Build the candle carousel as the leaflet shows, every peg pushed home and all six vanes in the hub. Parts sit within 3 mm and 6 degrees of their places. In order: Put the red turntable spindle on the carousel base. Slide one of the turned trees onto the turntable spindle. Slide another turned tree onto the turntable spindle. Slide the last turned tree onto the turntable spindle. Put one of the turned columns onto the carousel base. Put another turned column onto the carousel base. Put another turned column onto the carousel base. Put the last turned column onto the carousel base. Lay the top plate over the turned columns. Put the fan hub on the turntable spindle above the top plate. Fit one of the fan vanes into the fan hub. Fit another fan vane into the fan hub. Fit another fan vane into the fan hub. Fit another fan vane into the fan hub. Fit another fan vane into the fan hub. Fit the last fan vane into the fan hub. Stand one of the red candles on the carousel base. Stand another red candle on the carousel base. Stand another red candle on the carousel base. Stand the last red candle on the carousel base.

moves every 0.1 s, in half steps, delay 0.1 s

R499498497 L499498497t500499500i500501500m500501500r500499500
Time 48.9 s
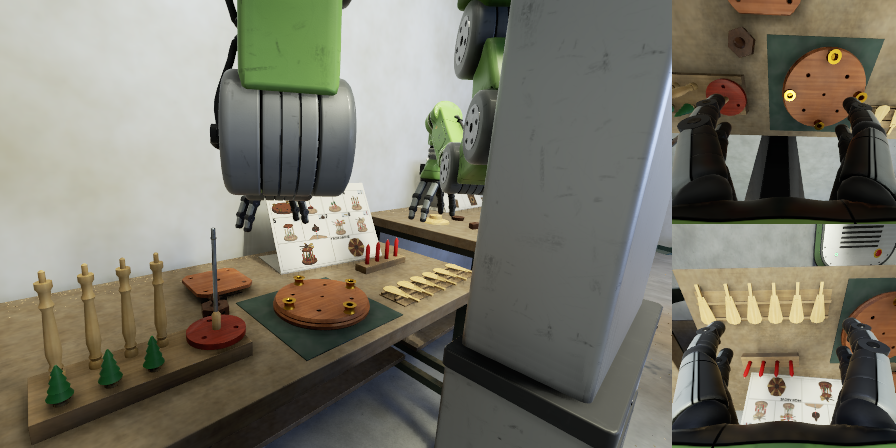C513 R569543478500600500426500433126t518426647i518574647m482574647r482426647e562508407 L466543433500600500574500567126t518574647i518426647m482426647r482574647e480508362

Rt500506500i500494500m500494500r500506500 L501500494498494499500t500494500i500506500m500506500r500494500
Rt500512500i500489500m500489500r500511500 L503502490497484496500t500488500i500512500m500512500r500488500
Rt500511500i500489500m500489500r500511500 L505504482496470495500t500489500i500512500m500512500r500488500
Rt500509499i500489499m500489499r500511499 L506504476495456493500t500491500i500511500m500511500r500489500
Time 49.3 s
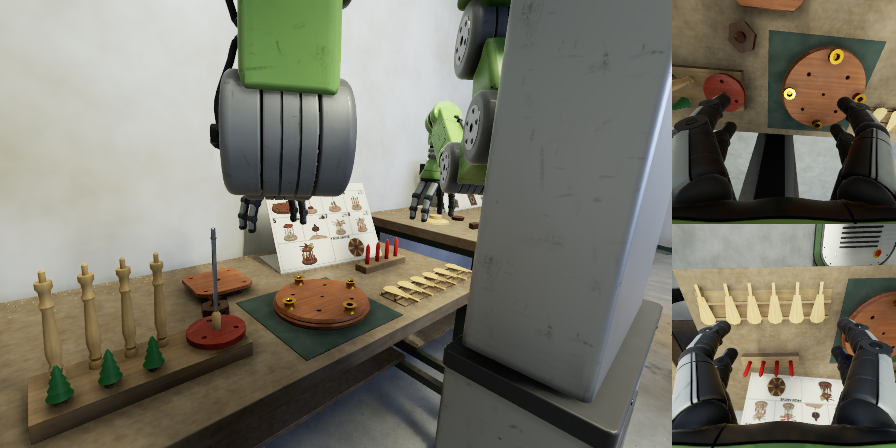C513 R569544479500600500426500433114t518435647i518565647m482565647r482435647e562508407 L467544432502600499569500572114t518565647i518435647m482435647r482565647e480508362

Rt500506500i500489500m500489500r500511500 L510506469494444490500t500494500i500511500m500511500r500489500
Rt500505500i500489500m500489500r500511500 L511506467493438487500t500495500i500511500m500511500r500489500
Rt500506500i500488500m500488500r500512500 L512508466493438487500t500495500i500511500m500511500r500489500e499494470
Rt500507500i500489500m500489500r500511500 L510508465496438486500t500493500i500511500m500511500r500489500e500500463
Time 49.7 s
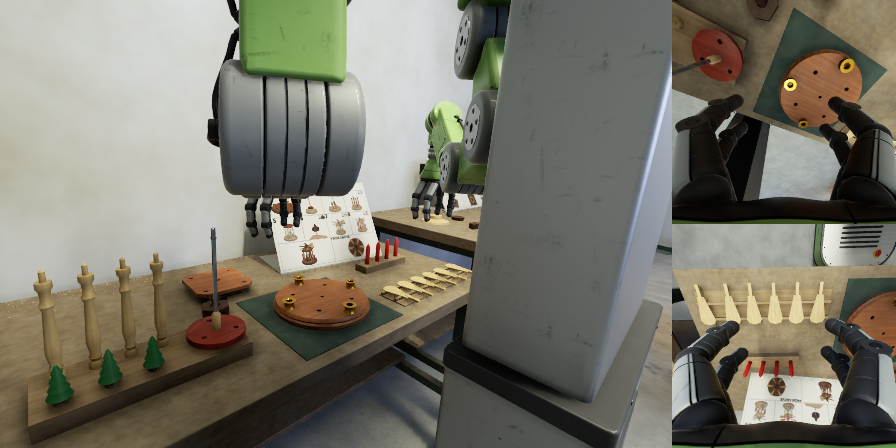C513 R569543478500600500426500433090t518444647i518551647m482551647r482449647e562508407 L469545425511599497531500595090t518556647i518450647m482450647r482550647e480507356

Rt500508500i500489500m500489500r500511500 L510508465499436486500t500492500i500511500m500511500r500489500e503510458
Rt500508500i500488500m500488500r500512500 L510508465500434484500t500491500i500512500m500512500r500488500e504520456
Rt500508500i500488500m500488500r500512500 L512508466500436484500t500491500i500512500m500512500r500488500e506522453
Rt500509500i500495500m500495500r500505500e500498500 L513508464502436485500t500491500i500512500m500512500r500488500e510528449
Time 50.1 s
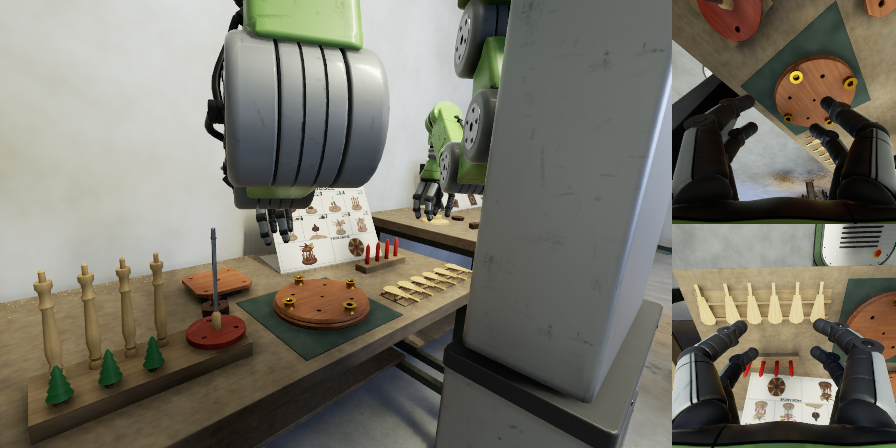C513 R569544478500600500426500433067t518454647i518537647m482537647r482463647e562508407 L472547419522598504485499599066t518545647i518463647m482463647r482537647e480510347

Rt500509500i500495500m500495500r500505500 L511508463503436486500t500492500i500512500m500512500r500488500
Rt500511500e500496500 L511510463505436487500t500490500i500506500m500506500r500494500e518538439
Rt500503500i500493499m500493499r500507499 L513508464507436488500t500488500i500505500m500505500r500495500
Rt500511498i500480495m500480495r500520495 L513510464507436488500t500488500
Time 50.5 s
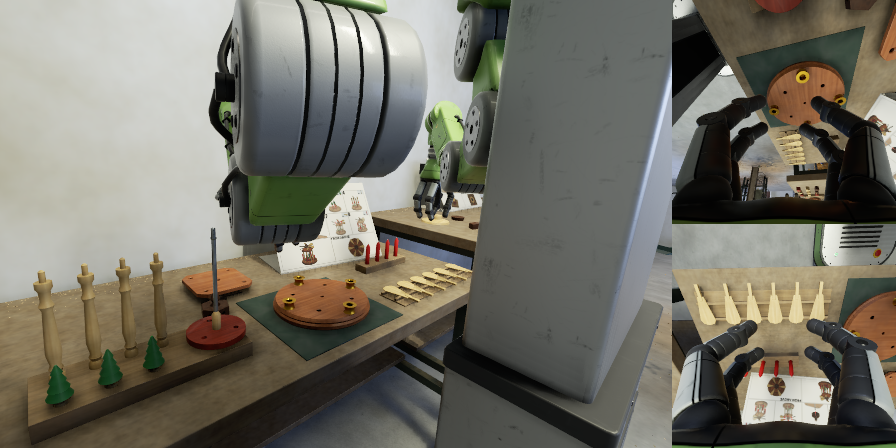C513 R569543478500600500426500433050t518465647i518532647m482532647r482468647e562508407 L474549412525595519443499582044t518533647i518473647m482473647r482527647e484518334

Rt500503500i500499500m500499500r500501500 L513508464509436489500t500496499i500508498m500508498r500492498
Rt500509499i500493499m500493499r500507499 L512510466510436490500t500490497i500519494m500519494r500481494
Rt500498501i500510502m500510502r500490502 L512510466512436491500t500496499i500504499m500504499r500496499
L511508467514436492500t500499501i500494502m500494502r500506502
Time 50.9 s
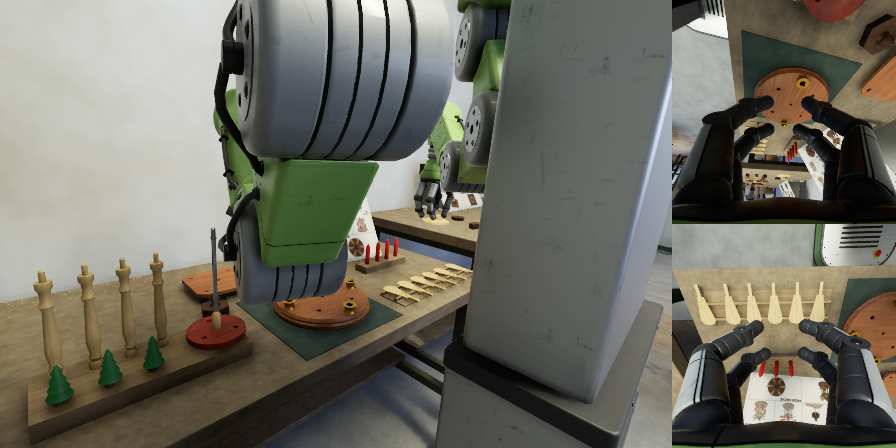C513 R569543478500600500426500433036t518472646i518524645m482524645r482476645e562508407 L476550407521592534416499554023t518524645i518485644m482485644r482515644e488525323

L511508467513436493500i500489503m500489503r500511503
Rt500499500 L510508469514434496500
L508510473514434499500
L507510474514436499500
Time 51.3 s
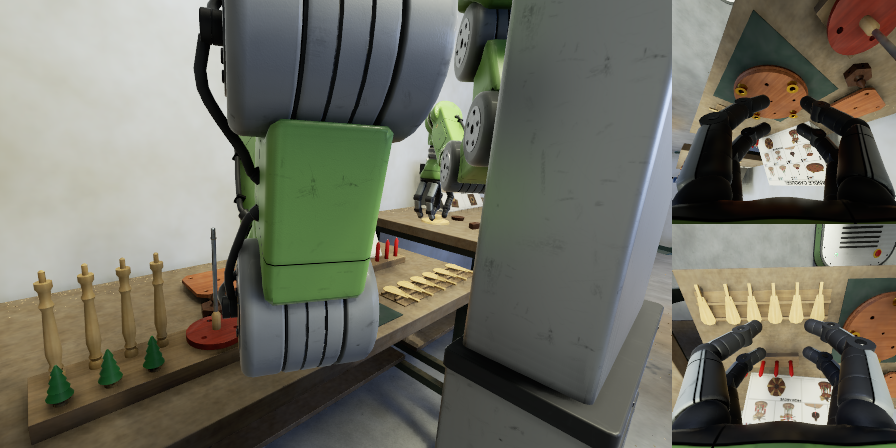C513 R569543478500600500426500433046t518469647i518531646m482531646r482469646e562508407 L478552401502587550400499505034t518525647i518476647m482476647r482524647e493530301

L505510475513436501500
L504510477515434502500
L500512479514436503500
L495516476513442505500
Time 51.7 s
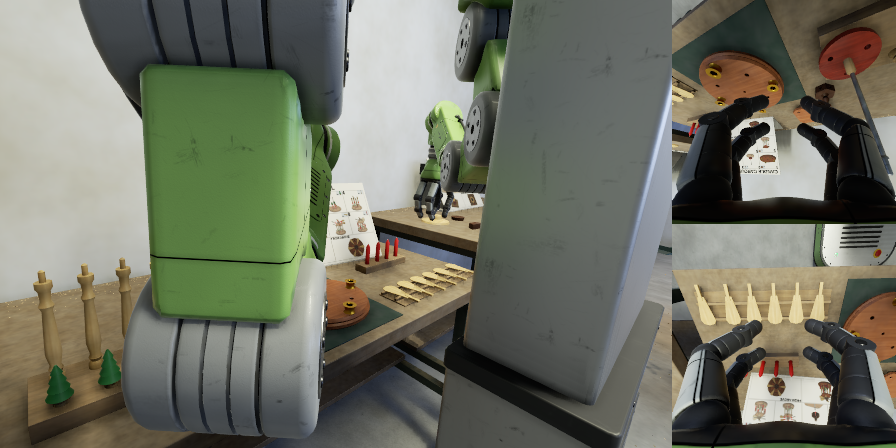C513 R569543478500600500426500433046t518469647i518531646m482531646r482469646e562508407 L478555396477581554408500461034t518525647i518475647m482475647r482525647e483529290

L481520473510450506500
L466528467507462504500
L443538471503476502500
L423542478502486501500
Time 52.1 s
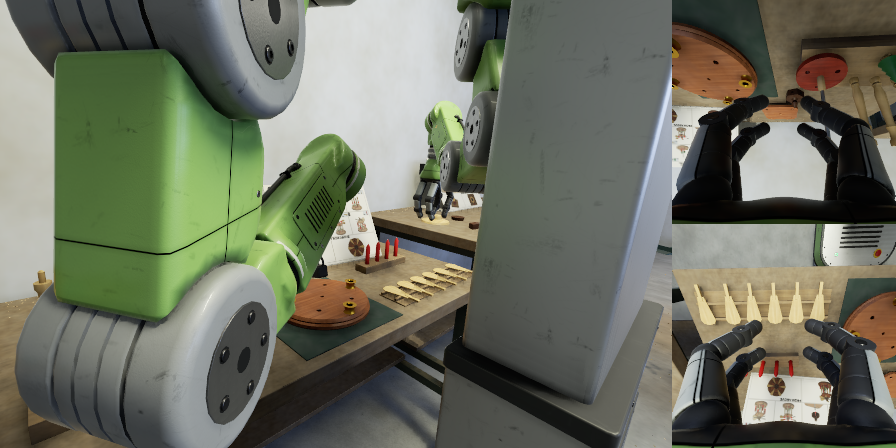C513 R569543478500600500426500433046t518469647i518531646m482531646r482469646e562508407 L470560390460577549422500437034t518525647i518475647m482475647r482525647e478528286

L415540487502492501500
L418538496502496501500
L430536502502498501500
L443532507502498501500
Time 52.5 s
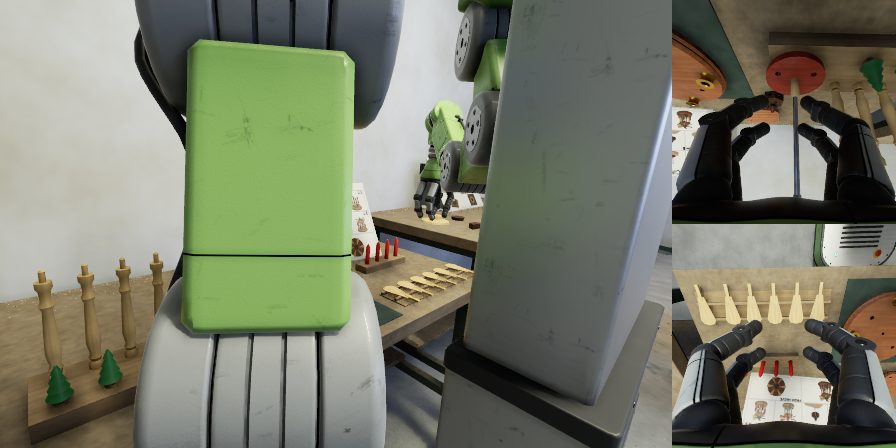C513 R569543478500600500426500433046t518469647i518531646m482531646r482469646e562508407 L454568389458577549425501434034t518525647i518475647m482475647r482525647e496529284

L460528510
L475522511
L489514508
hold
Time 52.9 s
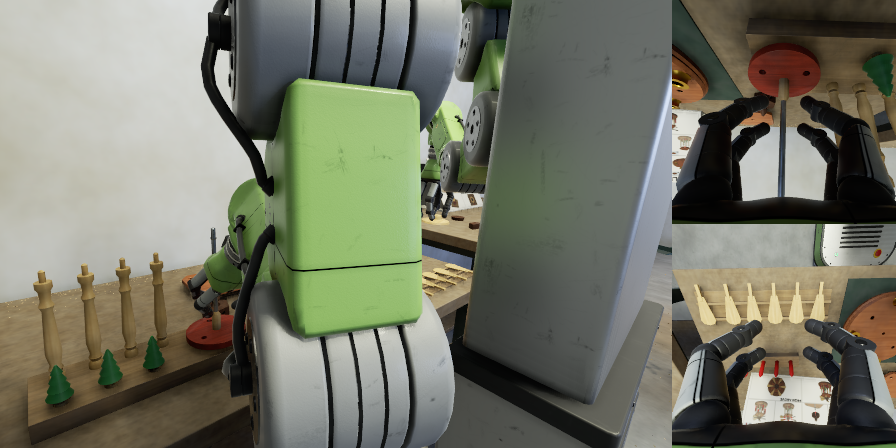C513 R569543478500600500426500433046t518469647i518531646m482531646r482469646e562508407 L448573392458577549425501434034t518525647i518475647m482475647r482525647e500531288

hold
hold
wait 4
L494510506
L488520514
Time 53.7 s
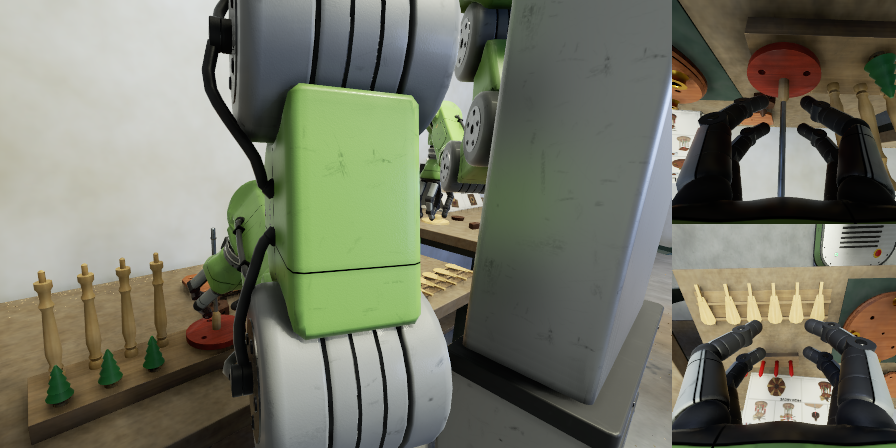C513 R569543478500600500426500433046t518469647i518531646m482531646r482469646e562508407 L448574392458576549425501434034t518525647i518475647m482475647r482525647e500531289

L482530520
L479532521500498500500
L480530519
L486524513
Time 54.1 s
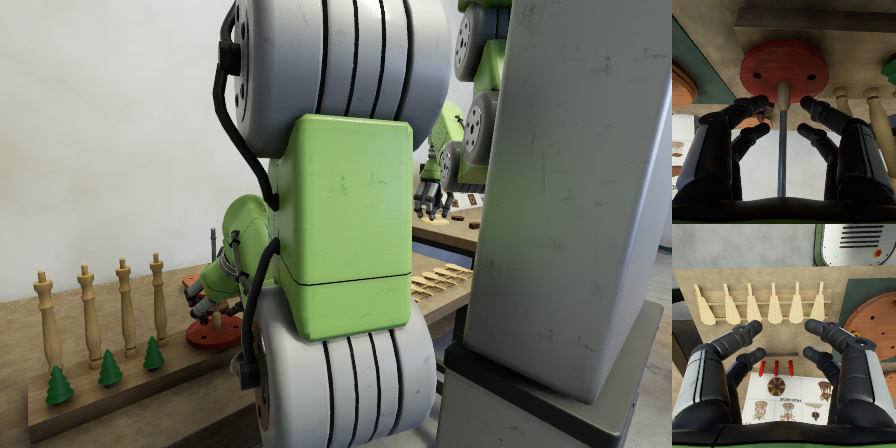C513 R569543478500600500426500433046t518469647i518531646m482531646r482469646e562508407 L444579396457577548426500433034t518525647i518475647m482475647r482525647e500533293

L494514506
L499504502
hold
hold
hold
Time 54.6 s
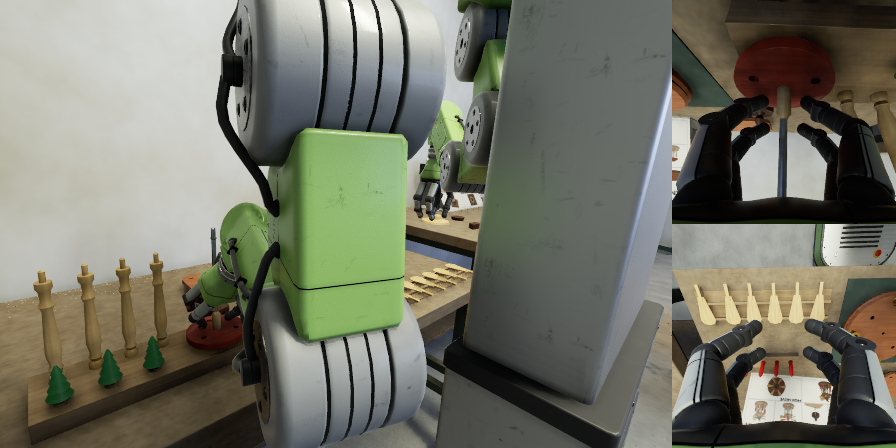C513 R569543478500600500426500433046t518469647i518531646m482531646r482469646e562508407 L443582398457577548426500433034t518525647i518475647m482475647r482525647e499535296

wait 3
Lt500494500i500505500m500505500r500495500
L501498498499502502500t500488500i500511500m500511500r500489500
Lt500490500i500509500m500509500r500491500
L498500499500500500500t500495498i500506498m500506498r500494498
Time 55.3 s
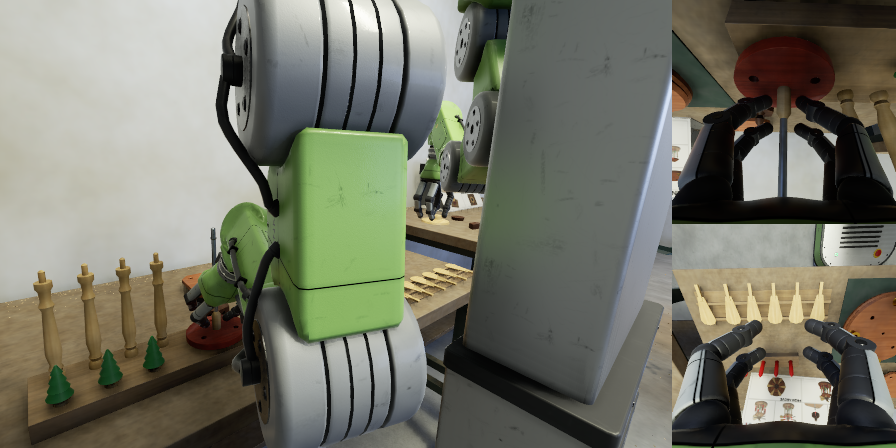C513 R569543478500600500426500433046t518469647i518531646m482531646r482469646e562508407 L443582397457576548425500434017t518516647i518483647m482483647r482517647e499535296

L498500499t500498500i500502500m500502500r500498500
Lt500498500i500502500m500502500r500498500
Lt500494499i500506499m500506499r500494499
Lt500491497i500512496m500511496r500489496
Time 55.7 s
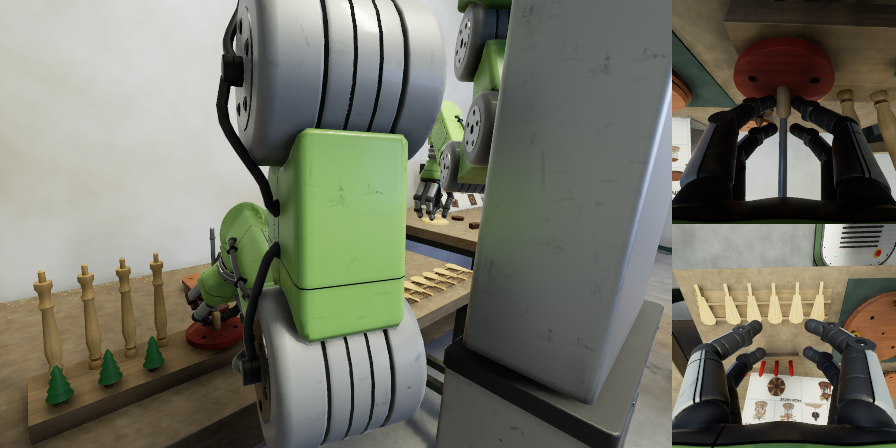C513 R569543478500600500426500433046t518469647i518531646m482531646r482469646e562508407 L443582398457577548425500433013t518514647i518485647m482486646r482514646e499535296

Lt500491496i500514494m500511495r500489495
Lt500490496i500515494m500509496r500491496
Li500513495m500505498r500495498
L501496498i500513495
L501484498t500491497m500504499r500496499
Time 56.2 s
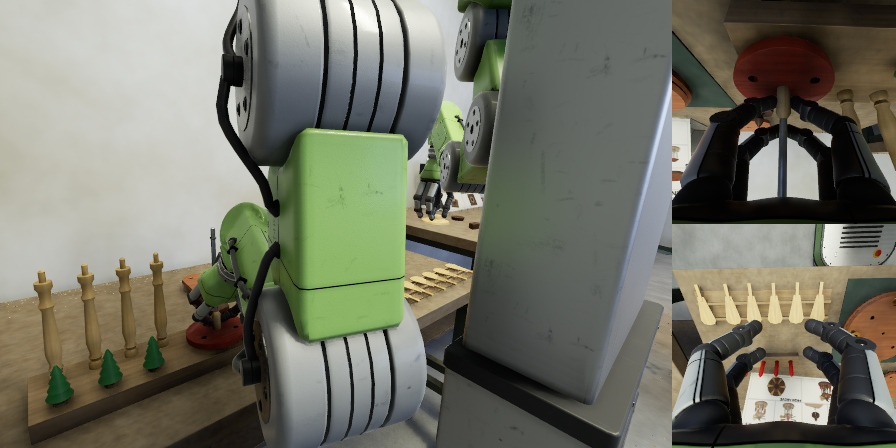C513 R569543478500600500426500433046t518469647i518531646m482531646r482469646e562508407 L443582398457577548425500433011t518513646i518486646m482494643r482506643e499535296

L501468498
L500456500t500492497i500512496
L500452500i500511496m500502499r500498499
L501460498t500494497i500509497m500501500r500499500
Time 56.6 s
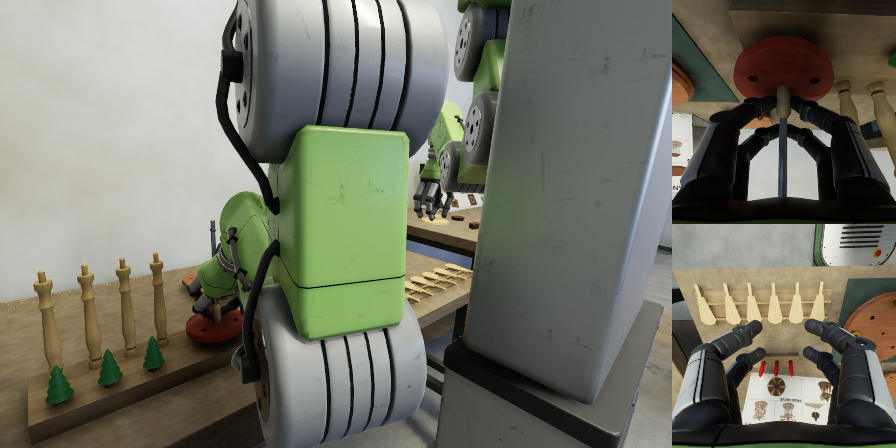C513 R569543478500600500426500433046t518469647i518531646m482531646r482469646e562508407 L443575398457576548425500434011t518513647i518485646m482494644r482506644e499534296

L499470497t500495498i500508498m500499501r500501501
L498484499i500507498m500499501r500501501
Lt500495498m500499500r500501500
Lt500496498i500506497m500499500r500501500
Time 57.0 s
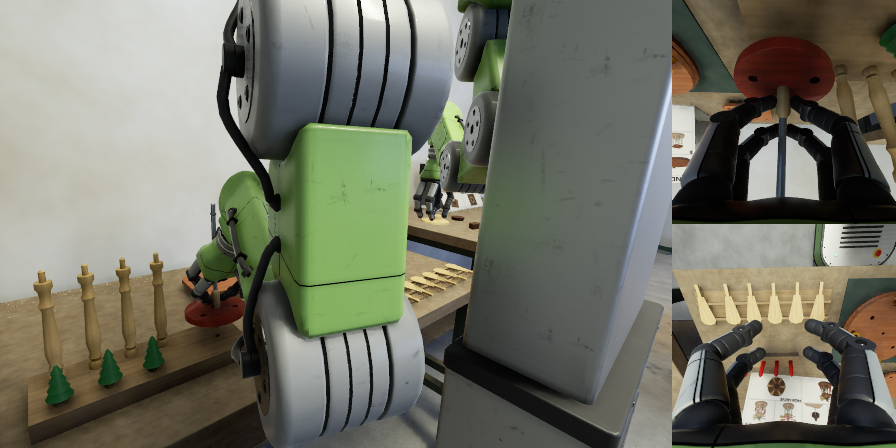C513 R569543478500600500426500433046t518469647i518531646m482531646r482469646e562508407 L443570397457577548425500433012t518513647i518485647m482492645r482508645e499534297

Lt500497499i500506498m500498501r500502501
L501498498
Lt500494498i500508497m500501499r500499499
Lm500502499r500498499
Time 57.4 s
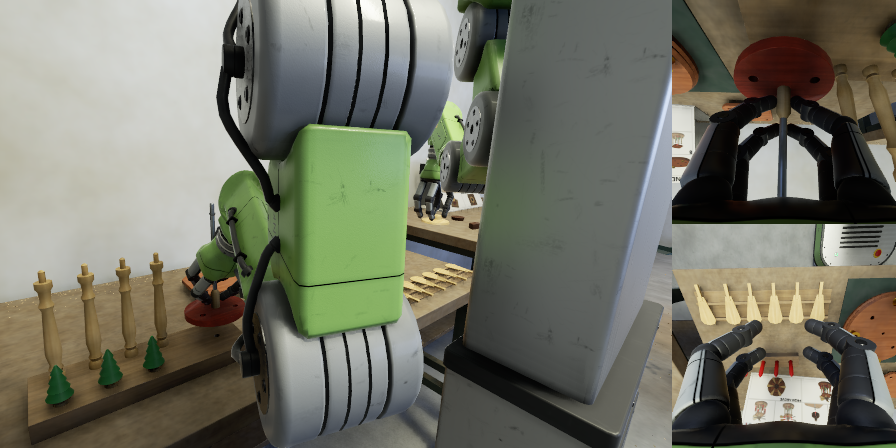C513 R569543478500600500426500433046t518469647i518531646m482531646r482469646e562508407 L443570397457577548425500433013t518514647i518485647m482491645r482509645e499534297

hold
hold
L510494510i500507498
L525490525t500495498m500499500r500501500
L543484542
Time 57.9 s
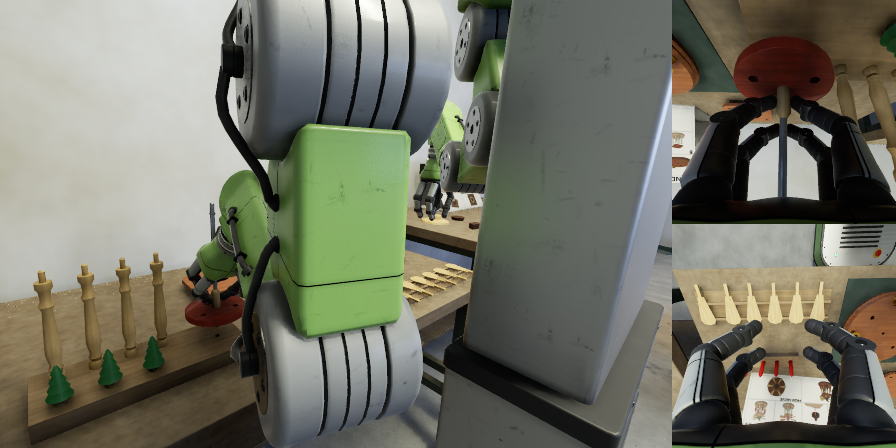C513 R569543478500600500426500433046t518469647i518531646m482531646r482469646e562508407 L444570399457576548425500433012t519513647i518485647m482492644r482508644e496535298

L558482557500498500500i500507498
L568482567
L574486573i500508497m500501500r500499500
L577494575500500500500i500509497
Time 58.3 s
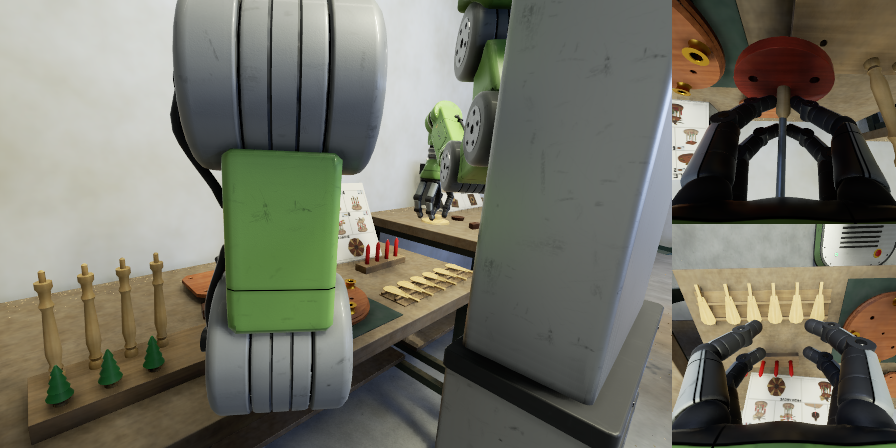C513 R569543478500600500426500433046t518469647i518531646m482531646r482469646e562508407 L454567409456576548426500433012t519513647i518485647m482492644r482509644e489537305

L578496578
L577500575500500500500i500508497
L577502575
L577506572501498498500i500507497m500499500r500501500
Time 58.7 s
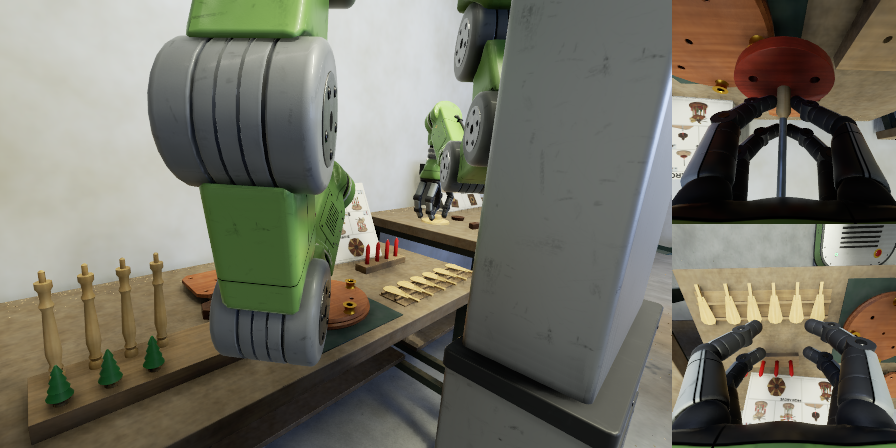C513 R569543478500600500426500433046t518469647i518531646m482531646r482469646e562508407 L472566427455576547427499432012t519513647i518485647m482492644r482508644e488539326

L576506570i500506498
L568506563503500499500t500496499m500499501r500501501
L558506555i500507497
L546512541t500495498i500508497m500501500r500499500
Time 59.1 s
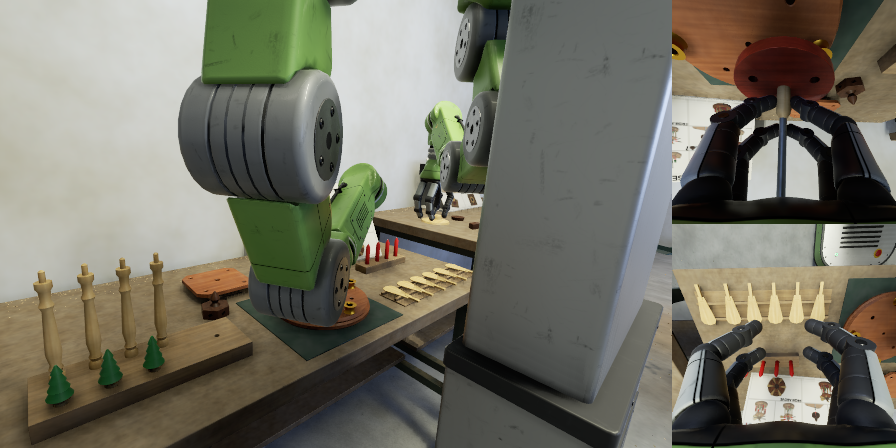C513 R569544479500600500426500433046t518469647i518531646m482531646r482469646e562508407 L486568440454576547428499431012t519513647i518485647m482492645r482509645e492538338

L534518530500500500500t500495498i500507497m500500499r500499499
L517522514t500496498i500505498m500499500r500501500
L505522503t500496499m500498501r500502501
L499514497501502498500r500502501
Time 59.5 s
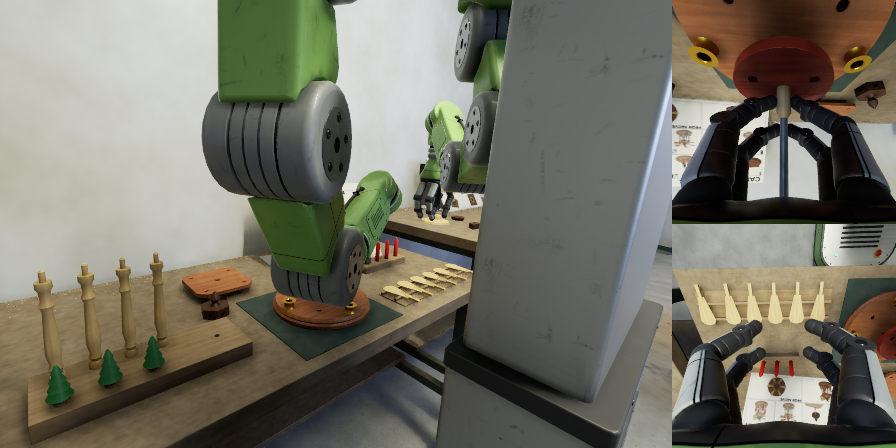C513 R569544479500600500426500433046t518469647i518531646m482531646r482469646e562508407 L493572447453575547428499431012t519513647i518485647m482491645r482509645e495537346

Lt500495499i500508498m500501500r500499500
Lt500495498i500507498r500499499
Lt500496498i500506498m500500499r500501500
Li500505498m500498500
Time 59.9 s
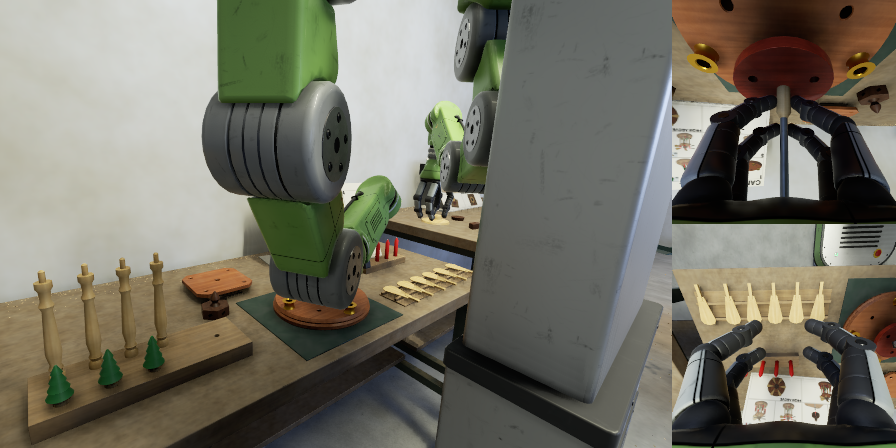C513 R569543478500600500426500433046t518469647i518531646m482531646r482469646e562508407 L493573447454575547427499431012t519513647i518485647m482491645r482509645e495537345

Lt500497499i500504499r500503501
L500496496r500501501
Lt500495499i500507498m500502500r500498500
Lt500495498i500508497r500497499
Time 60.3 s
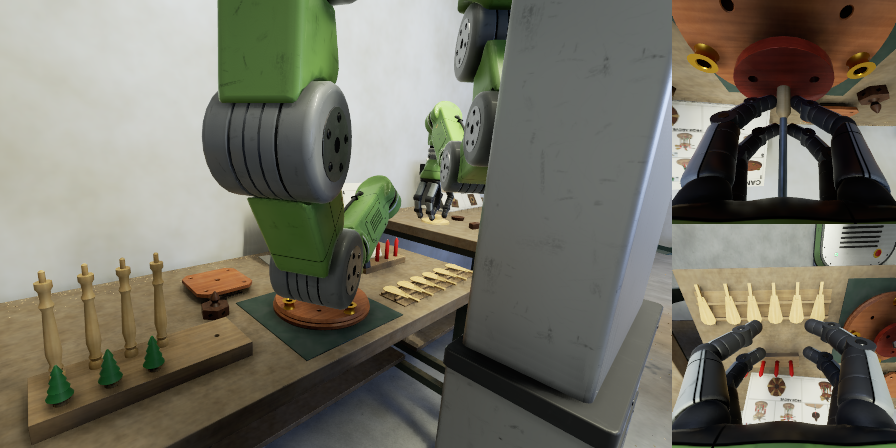C513 R569544479500600500426500433046t518469647i518531646m482531646r482469646e562508407 L493573447454575547427499431013t519513647i518485647m482489645r482511646e495537345

Li500507497m500501500r500498499
Lt500497498i501506498m500499500r500501500
Lt500497499i501504499m500498501r500502501
Lt500497499m500497501r500503501
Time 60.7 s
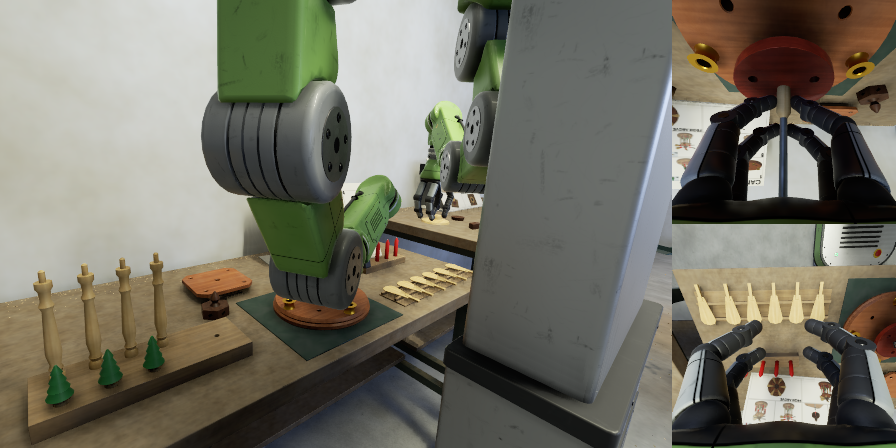C513 R569543478500600500426500433046t518469647i518531646m482531646r482469646e562508407 L493573447454575547427499431013t519514647i518485647m482490645r482510645e495537345

Lt500496499i501505498m500499500r500501500
hold
Lt500497499i501505498
Li501505498
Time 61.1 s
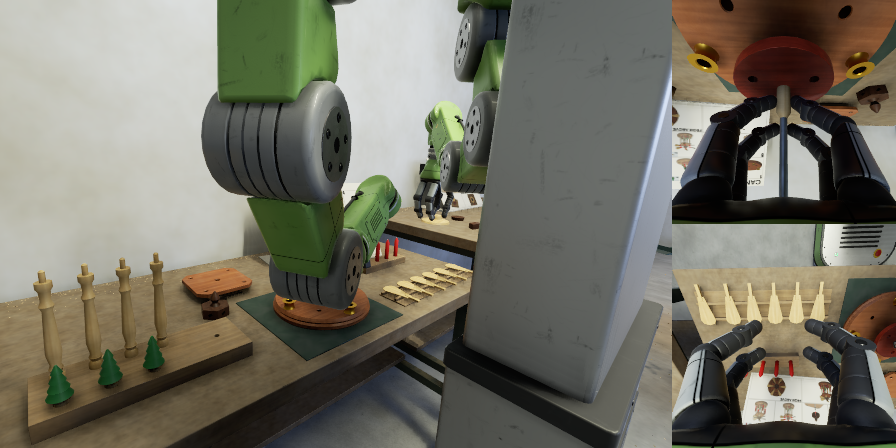C513 R569543478500600500426500433046t518469647i518531646m482531646r482469646e562508407 L493573447454575547427499431013t519513647i518485647m482489645r482510645e495537345

Li501505498
Li501505498
L500498496500502500500t500496498i501505498m500501500
L500498496500508500500i501506498r500499500
L497502496500508500500i501506498
L499506497t499495498i501508497m500502499r500498499
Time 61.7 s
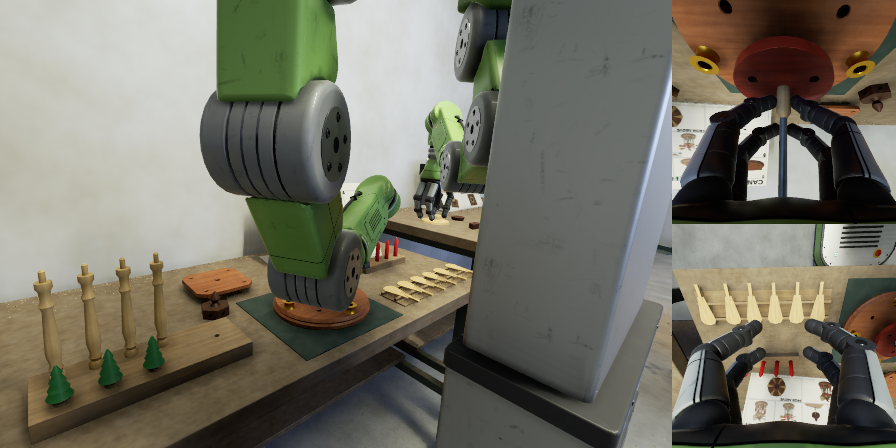C513 R569544479500600500426500433046t518469647i518531646m482531646r482469646e562508407 L493573446456575549425499434012t519513647i518485647m482490645r482510645e495537344

L499508497t499494498i501509497m500503499r500497499
L499508497i501509497
L499510497t500494498i501509497
L501510498i501508497
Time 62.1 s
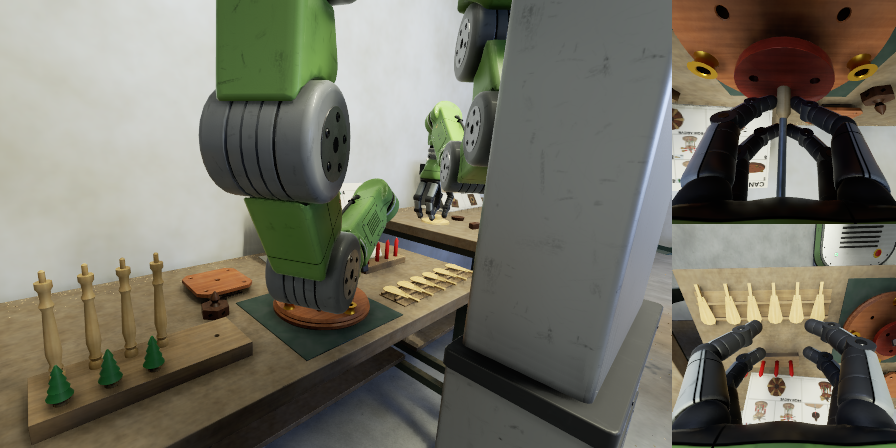C513 R569544479500600500426500433046t518469647i518531646m482531646r482469646e562508407 L493576446456575549425499434012t518513647i518485647m482492644r482508644e494538344

L502510497t500495498i501507497m500499500r500501500
L500512496500502500500t500496499i501506498
L499514497m500498501r500502501
L499514497m500499501
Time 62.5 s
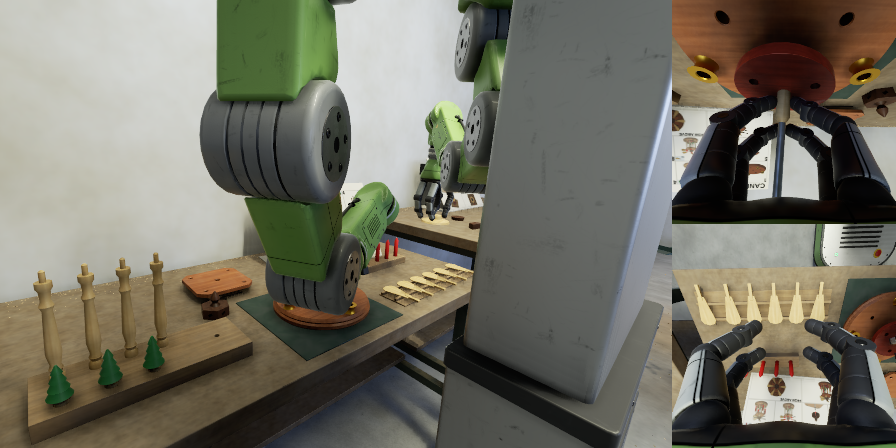C513 R569543478500600500426500433046t518469647i518531646m482531646r482469646e562508407 L493577447457575550424499435012t518513647i518485646m482492645r482508645e494538343

L499498497
hold
hold
hold
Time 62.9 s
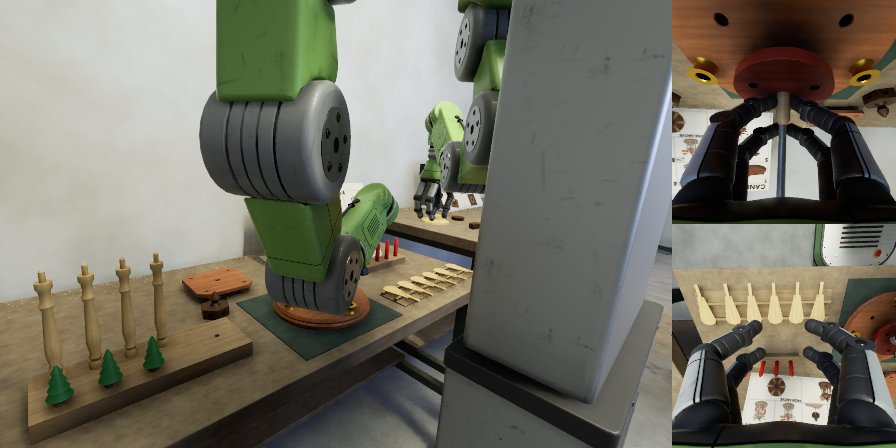C513 R569544479500600500426500433046t518469647i518531646m482531646r482469646e562508407 L493577447457575549424499435012t518513647i518485646m482491645r482509645e494538343

hold
hold
hold
Lt501497499i500504499m500499500r500501500
Lm500498500r500502500
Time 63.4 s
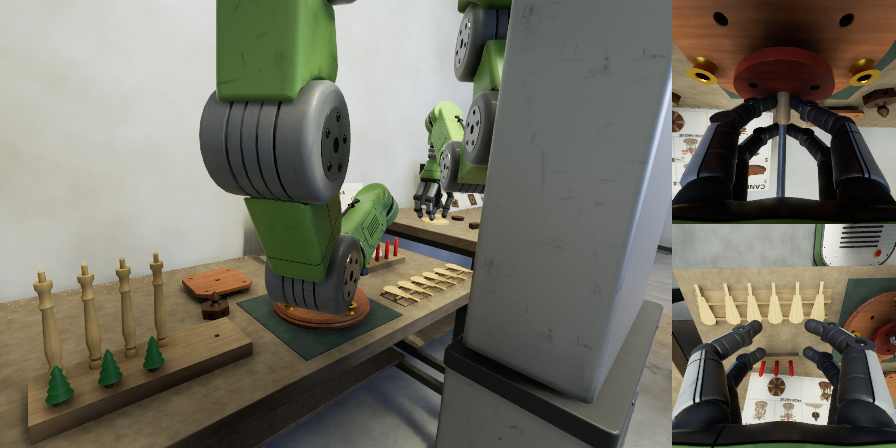C513 R569543478500600500426500433046t518469647i518531646m482531646r482469646e562508407 L493577447457575549424499435012t518513647i518485647m482491645r482509645e494538343

Lt500498499i500503499r500502501
Lm500498501r500502501
hold
Lt500497499i500504499
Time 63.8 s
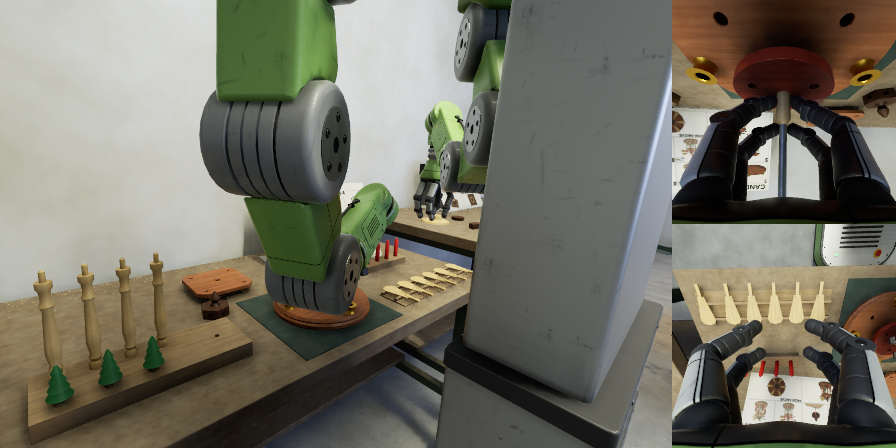C513 R569543479500600500426500433046t518469647i518531646m482531646r482469646e562508407 L493577447457575549424499435013t518513647i518485647m482488646r482512646e494538343

hold
L499494497
L499488497
L499486497
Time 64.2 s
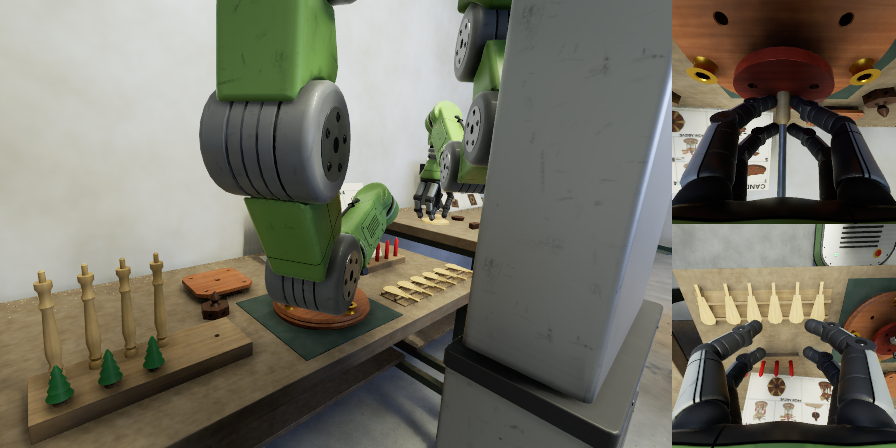C513 R569543478500600500426500433046t518469647i518531646m482531646r482469646e562508407 L493577447457575549424499435012t518513647i518485647m482488646r482512646e494538343

L500488496t500498499i500503499
L501492498r500501500
L501494498m500499500
hold
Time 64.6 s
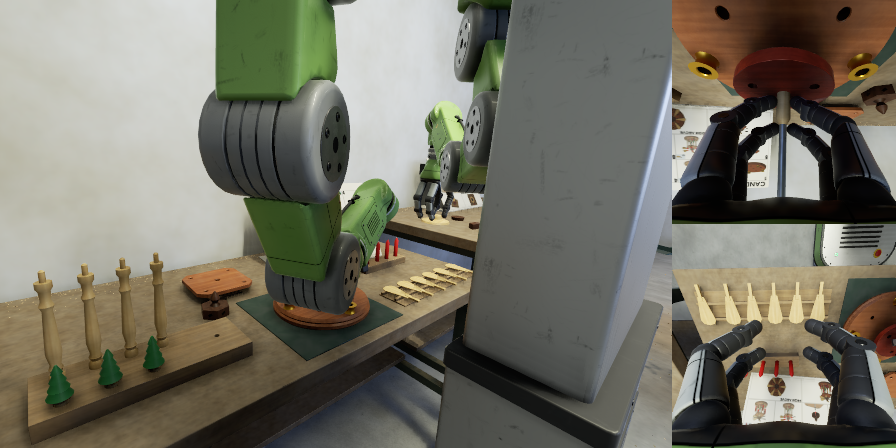C513 R569543478500600500426500433046t518469647i518531646m482531646r482469646e562508407 L493575447457575549424499435013t518513647i518485647m482488646r482512646e494538344

Lt500497499i500505498m500501499r500499499
Lt500496499i500507498m500503499r500497499
Lm500504499r500496499
Lt500494498i500508497m500504499r500496499
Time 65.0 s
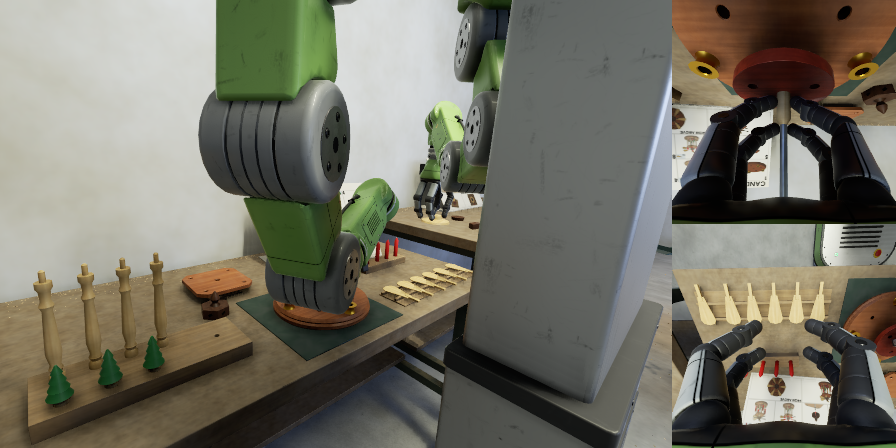C513 R569543478500600500426500433046t518469647i518531646m482531646r482469646e562508407 L493575447457575549424499435012t518513647i518486647m482490645r482510645e494538344

Lt500495498i500506498m500502500r500498500
Lt500496498i500505498m500499500r500501500
Lt500497499i500504499r500502501
Lm500497501r500503501
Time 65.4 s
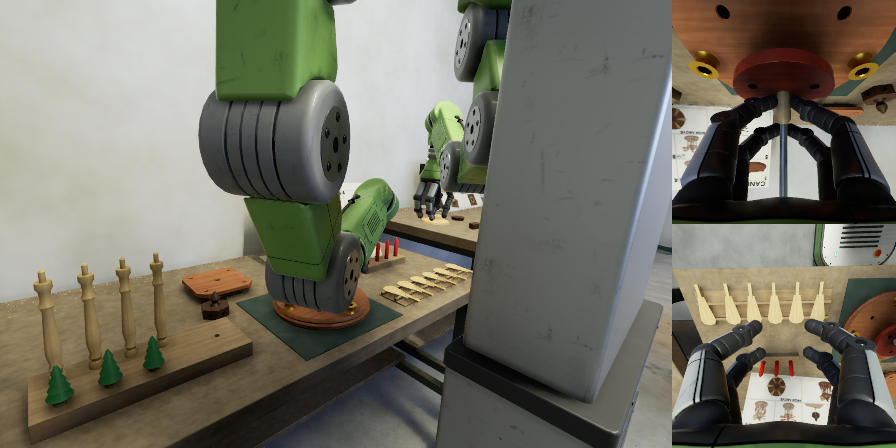C513 R569543478500600500426500433046t518469647i518531646m482531646r482469646e562508407 L493575447457575549424499435012t518513647i518485647m482491645r482509645e494538344

Lt500498499i500503499m500497501r500503501
L502498497503500504500i500503499
L503498495506500506500
L506500494507500508500
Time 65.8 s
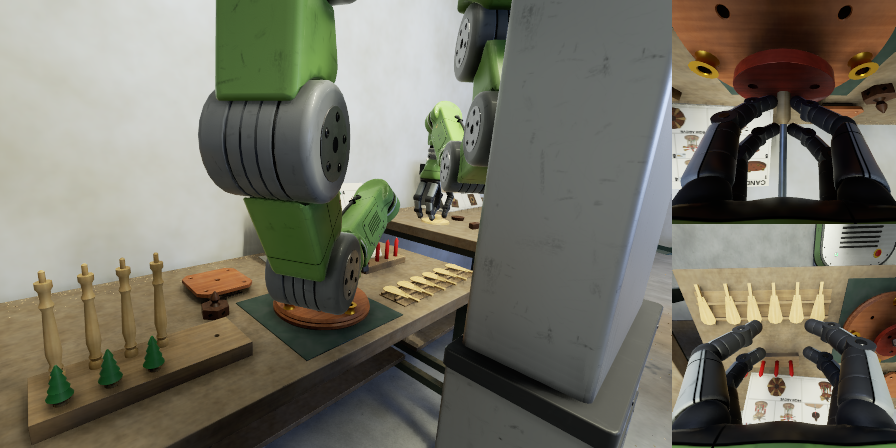C513 R569544479500600500426500433046t518469647i518531646m482531646r482469646e562508407 L493575446455574551424499435012t518513647i518485647m482488646r482512646e494538343

L503498495505500507500t500497499i500504498m500501500r500499500
L502498497t500496499i500506498m500502499r500498499
L502498497502500501500
hold
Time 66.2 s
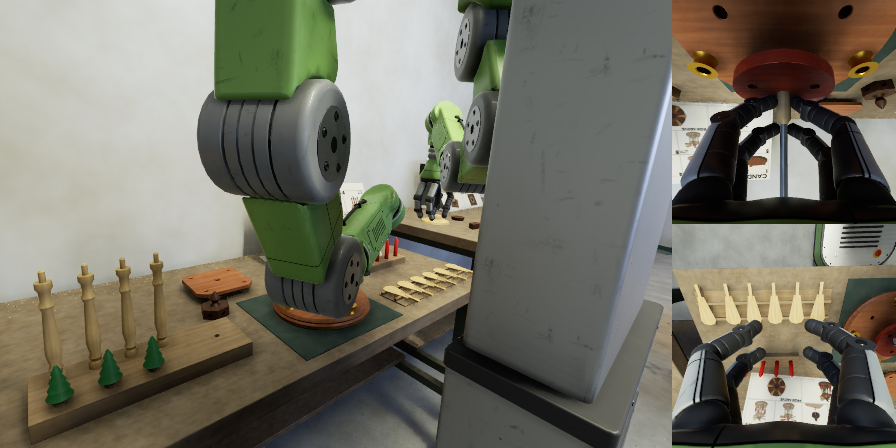C513 R569543478500600500426500433046t518469647i518531646m482531646r482469646e562508407 L494575446453571552424498435012t518513647i518485647m482489645r482511645e494538342

Li500505498
L499498497t500497499i500504499m500499501r500501501
Li500503499
Lm500498501r500502501
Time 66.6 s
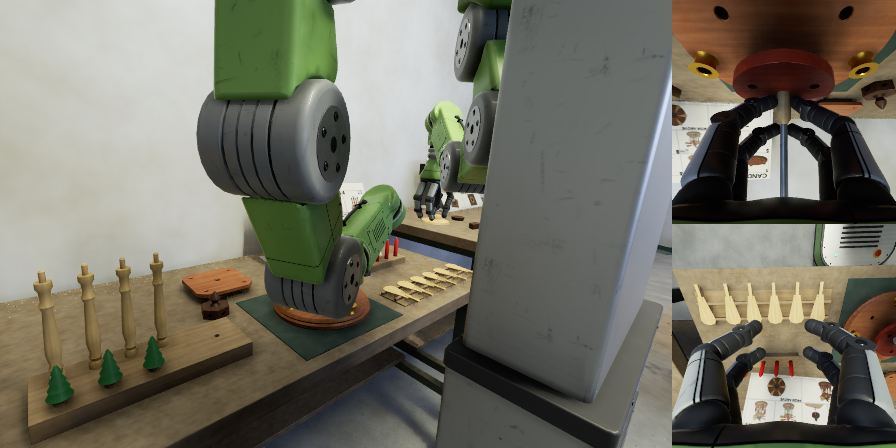C513 R569543478500600500426500433046t518469647i518531646m482531646r482469646e562508407 L494575446453571552424498435012t518513647i518485647m482489646r482511646e494538342

Lt500498499i500503499
hold
hold
Li500502499m500499500r500501500
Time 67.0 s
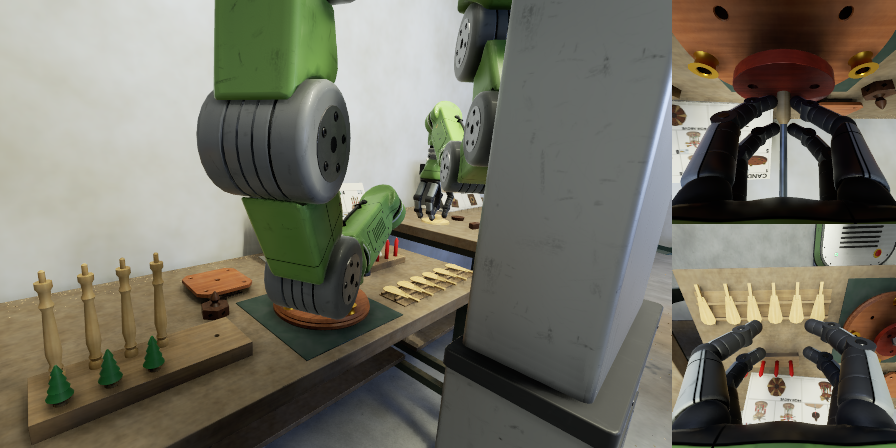C513 R569543478500600500426500433046t518469647i518531646m482531646r482469646e562508407 L494575446453571552424498435012t518513647i518485647m482488646r482512646e494538342

L501500498i500503499
L500502500
L500506500t500497499i500505498m500502499r500498499
L499510497t500496499i500506498m500503499r500497499
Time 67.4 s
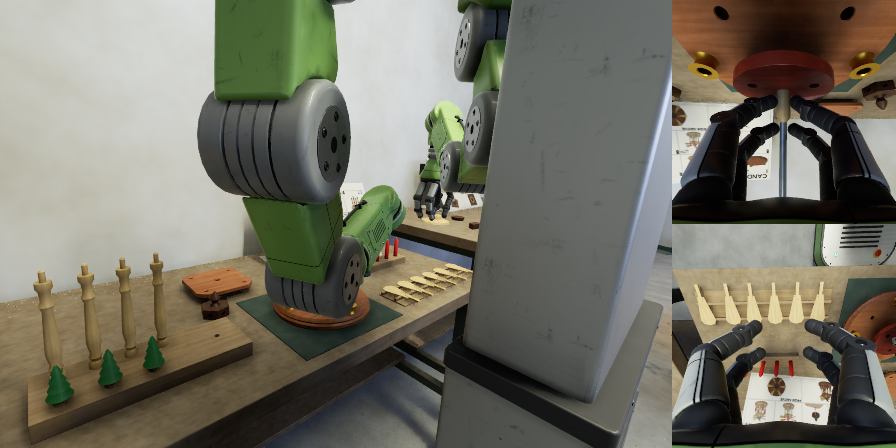C513 R569543478500600500426500433046t518469647i518531646m482531646r482469646e562508407 L494575446453571553424498435009t518512646i518487646m482487646r482513646e494538342

L500512496t500501500i500501500m500500501r500500501
L500510496i500499501m500499501r500501501
L499508497i500498501
Li500498501
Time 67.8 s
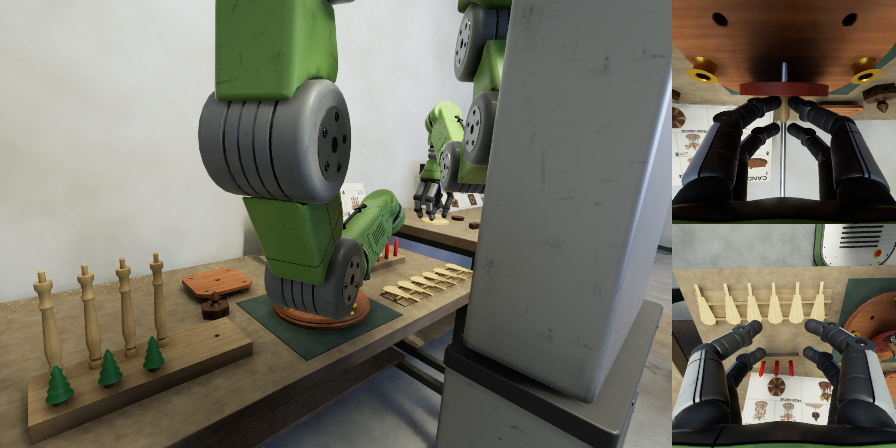C513 R569543478500600500426500433046t518469647i518531646m482531646r482469646e562508407 L494577446453571553424498435007t518512646i518489646m482488647r482512647e494538342

hold
Li500497502
L499500497t500501501
hold
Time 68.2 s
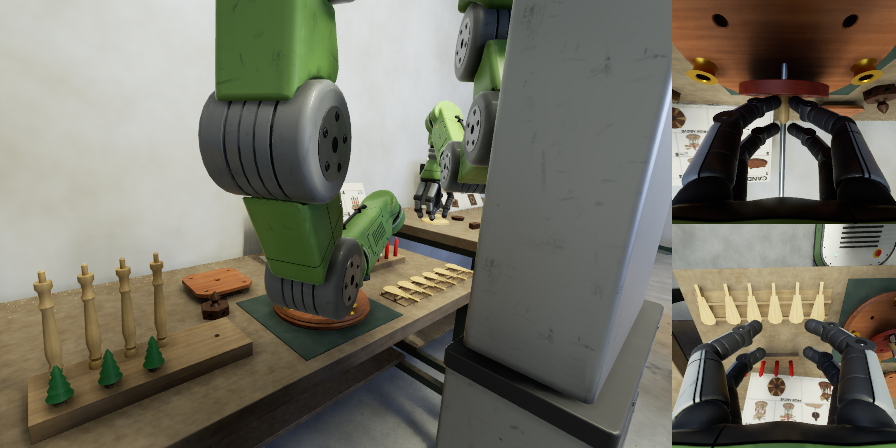C513 R569543478500600500426500433046t518469647i518531646m482531646r482469646e562508407 L494577446453571553424498435008t518512646i518488647m482488647r482512647e494538342

Li500497501
L499500497
Lt501501500
hold
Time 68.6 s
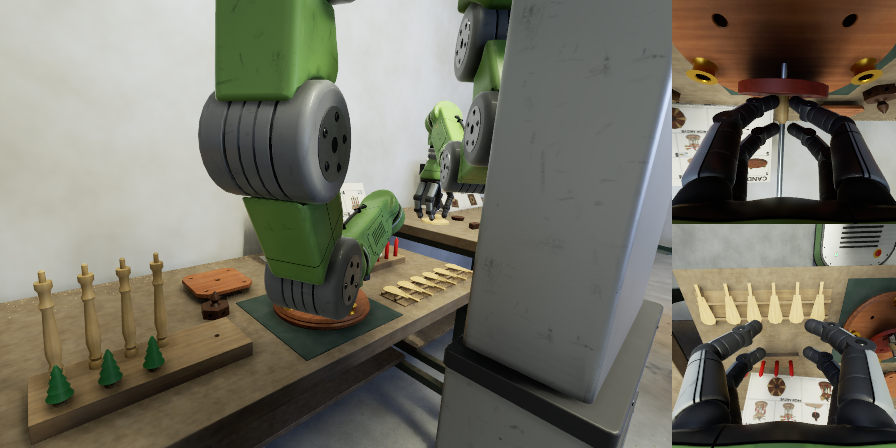C513 R569543478500600500426500433046t518469647i518531646m482531646r482469646e562508407 L494577446453571553424498435010t518512647i518487647m482488647r482512647e494538342

Li500499500
Lt500501500
hold
hold
